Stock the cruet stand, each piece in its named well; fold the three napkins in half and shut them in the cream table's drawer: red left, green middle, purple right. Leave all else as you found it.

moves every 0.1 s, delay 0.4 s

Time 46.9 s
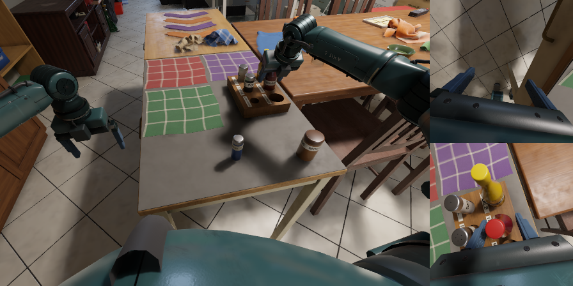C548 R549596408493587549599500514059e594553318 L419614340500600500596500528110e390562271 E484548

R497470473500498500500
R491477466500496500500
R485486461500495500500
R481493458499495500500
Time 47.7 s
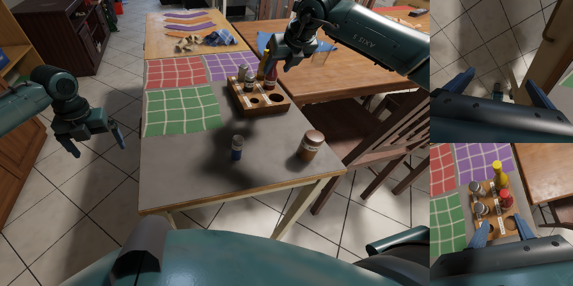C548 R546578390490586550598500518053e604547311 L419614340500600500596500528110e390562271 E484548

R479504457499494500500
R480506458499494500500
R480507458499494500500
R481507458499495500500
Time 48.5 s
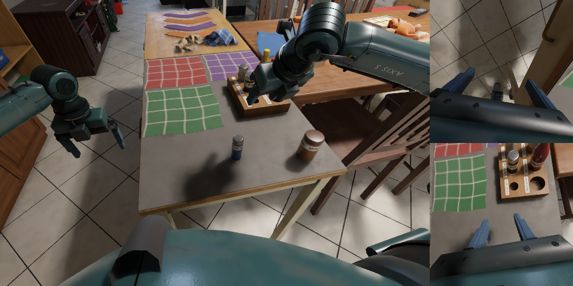C548 R529579352482586547594501535053e609547306 L419614340500600500596500528110e390562271 E484548

R490516483
R494516491500499500500
R497510497
hold
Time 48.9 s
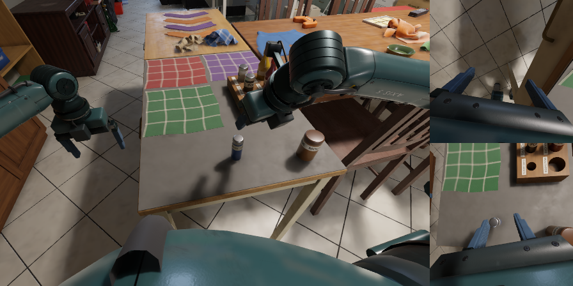C548 R521583335478586546591500542053e607549309 L419614340500600500596500528110e390562271 E484548

R500500500
hold
R500501500
R499504502
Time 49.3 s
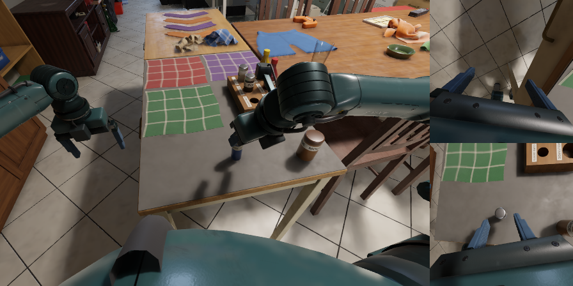C548 R518588329478586545590500544053e604552311 L419614340500600500596500528110e390562271 E484548

R498508505e500500500
R497513507
R496517508
R495519509499500500500
R495517509
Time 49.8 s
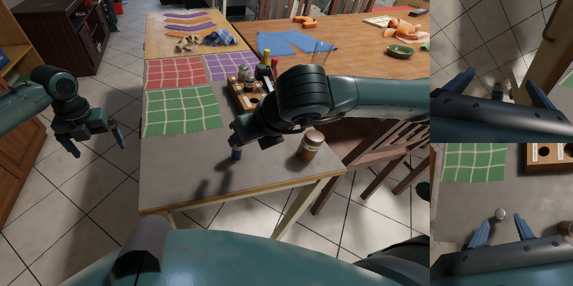C548 R517590330478586545590501544053e604553311 L419614340500600500596500528110e390562271 E484548

R496514506
R498509504
R499504502
hold
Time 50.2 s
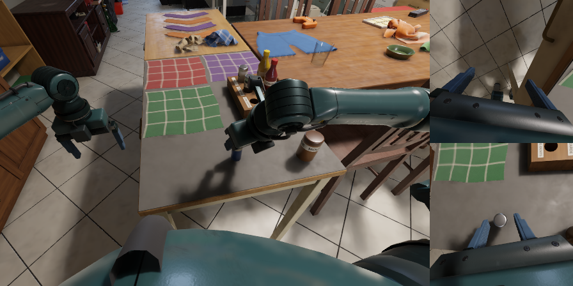C548 R515598334478587545590501544053e603555311 L419615340500600500596500528110e390562271 E484548

R500500500
hold
R500500500500500500495
hold
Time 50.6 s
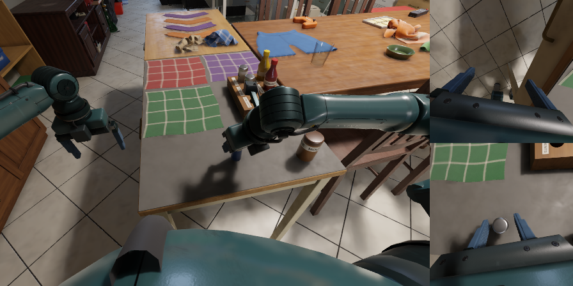C548 R515601335478587545590501544053e602557311 L419615340500600500596500528110e390562271 E484548

R500500500500500500495
hold
R500500500500500500495
hold
R500500500500500500495
hold
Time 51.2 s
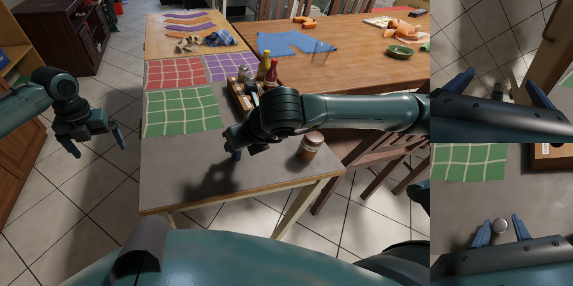C548 R515601335478587545590501544044e602557311 L419615340500600500596500528110e390562271 E484548

R500500500500500500495
hold
R500500500500500500495
hold
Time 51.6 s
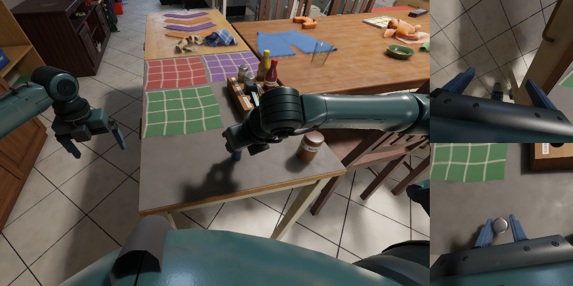C548 R515601335478587545590501544034e602557311 L419615340500600500596500528110e390562271 E484548

hold
hold
R500492501500500500495
R499482503
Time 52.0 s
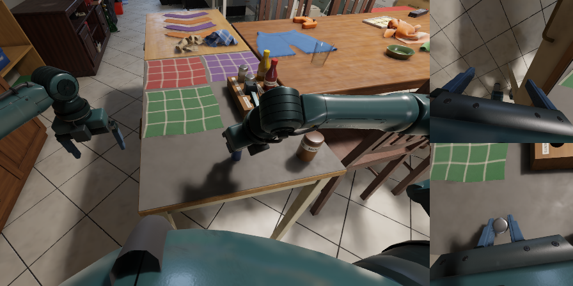C548 R515601335478587545590501544028e602557311 L419615340500600500596500528110e390562271 E484548

R499473506
R501470509500501500504
R505474519500502500500
R509481530500503500500
R513490537500505500500
